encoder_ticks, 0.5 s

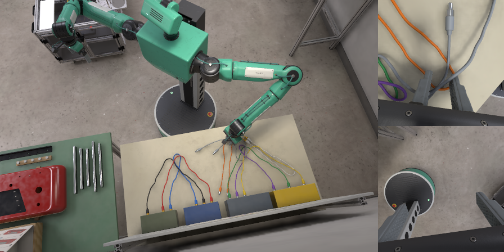R joints 48 89 -16 129 -69 115 -136, 347 -434 375, 0 0 -100, 0 -100 0, 110. L joints 80 118 -116 134 68 -53 -3, 241 502 50, 14 -6 -99, -40 -92 0, 28. Torso joints 676. Base. Camera 729 568 1546, -28 -21 -94, -53 84 -3
2591,3062,1867,3510,1259,3354,496,110,2962,3386,723,3572,2817,1442,2018,28,676,0,0,2048

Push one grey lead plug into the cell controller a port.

2594,3058,1869,3509,1261,3359,498,110,3019,3274,745,3566,2818,1455,2127,35,674,0,0,2048
